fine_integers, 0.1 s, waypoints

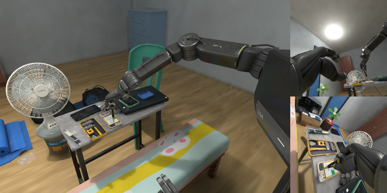R 670 -296 101, 5 -4 -100, 100 -6 6, 6, tips 13 31 104, 19 48 105, 5 49 105, -8 36 46, -19 35 42. L 398 83 110, 53 -82 -19, -42 -7 -90, 41, tips 12 -13 105, 20 -66 106, 5 -66 105, -8 -34 55, -18 -33 50. Camera 416 414 602, 11 -86 -50, -99 -12 0
66996,-29620,10106,22422,20992,142,556,1277,3060,10359,1949,4850,10478,497,4902,10474,-811,3604,4637,-1854,3476,4229,39827,8264,10975,-10982,20641,-19311,4075,1238,-1261,10472,1984,-6577,10553,512,-6615,10516,-840,-3387,5522,-1798,-3305,4968

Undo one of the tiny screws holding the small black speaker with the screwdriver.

67328,-29931,9915,11193,28682,669,0,1451,4803,9653,1762,3932,10137,473,3949,10029,-829,3442,4799,-1833,3478,4221,39905,8271,10960,-10950,20677,-19222,4076,1244,-1270,10474,1982,-6581,10551,509,-6620,10513,-844,-3366,5516,-1751,-3311,4891
